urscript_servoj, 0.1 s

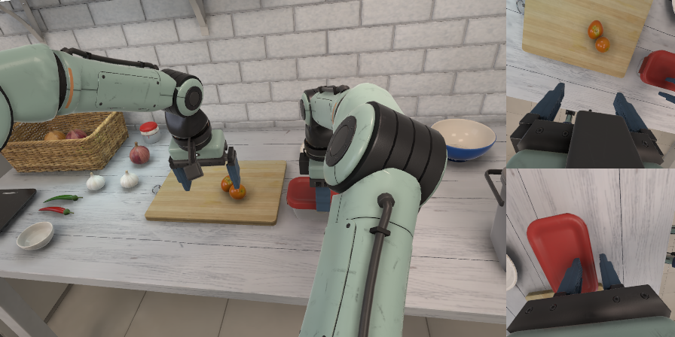R joints 3 46 14 64 -34 68 -73, 501 -179 77, 0 0 -100, -100 0 0, 34. L joints -44 35 -30 86 -13 51 29, 452 43 164, 21 2 -98, 9 -100 0, 94. Torso joints 282. Camera -66 -202 594, 77 23 -59, 18 -97 -14
servoj([0.0498, 0.8061, 0.2454, 1.1174, -0.5866, 1.1816, -1.2709]) # right
rq_move(163) # right
servoj([-0.7682, 0.6070, -0.5166, 1.4940, -0.2204, 0.8917, 0.5106]) # left
rq_move(0) # left
set_torso([0.282])

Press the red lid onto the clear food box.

servoj([0.0439, 0.7804, 0.2493, 1.1221, -0.5808, 1.2043, -1.2716]) # right
servoj([-0.7686, 0.6063, -0.5168, 1.4950, -0.2207, 0.8913, 0.5109]) # left
